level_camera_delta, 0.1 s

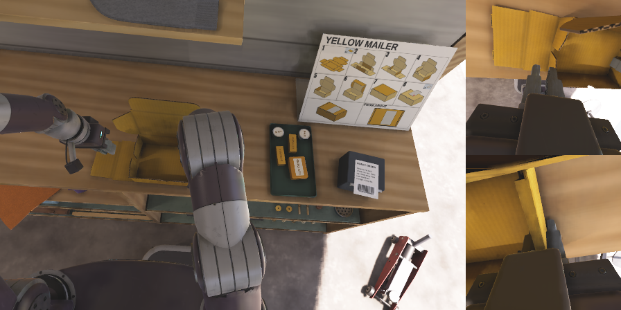R -26 827 274, 0 100 0, 100 0 -6, 13. L -288 712 291, 21 98 8, 98 -20 -6, 12. Base. Camera 844, 8 93 37, 100 -8 0

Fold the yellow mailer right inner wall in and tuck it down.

R500501500500500506491 L449492494508500480496
